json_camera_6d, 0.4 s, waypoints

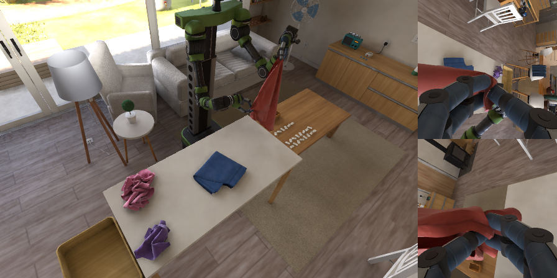R 273 -195 1442, 84 38 39, -44 90 6, 0, tips 0 -5 145, 12 5 148, -12 3 146. L 446 -495 1357, -25 96 -11, -45 -22 -87, 0, tips 0 7 146, 12 -5 146, -12 -5 148. Base. Camera 2140, 5 -66 -75
{"right": {"position": [0.273, -0.195, 1.442], "rotation": [0.325, 0.217, -0.921, -0.437, 0.898, 0.057], "gripper": 0.000, "thumb": [0.000, -0.005, 0.145], "index": [0.012, 0.005, 0.148], "middle": [-0.012, 0.003, 0.146]}, "left": {"position": [0.446, -0.495, 1.357], "rotation": [0.859, 0.166, -0.485, -0.447, -0.219, -0.867], "gripper": 0.000, "thumb": [0.000, 0.007, 0.146], "index": [0.012, -0.005, 0.146], "middle": [-0.012, -0.005, 0.148]}, "base": [0.000, 0.000, 0.000]}

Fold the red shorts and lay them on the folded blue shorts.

{"right": {"position": [0.274, -0.193, 1.446], "rotation": [0.333, 0.215, -0.918, -0.430, 0.901, 0.056], "gripper": 0.000, "thumb": [0.000, 0.026, 0.124], "index": [0.012, -0.022, 0.131], "middle": [-0.012, -0.022, 0.131]}, "left": {"position": [0.446, -0.498, 1.354], "rotation": [0.863, 0.175, -0.474, -0.435, -0.220, -0.873], "gripper": 0.000, "thumb": [0.000, -0.026, 0.123], "index": [0.012, 0.021, 0.131], "middle": [-0.012, 0.024, 0.131]}, "base": [0.000, 0.000, 0.000]}
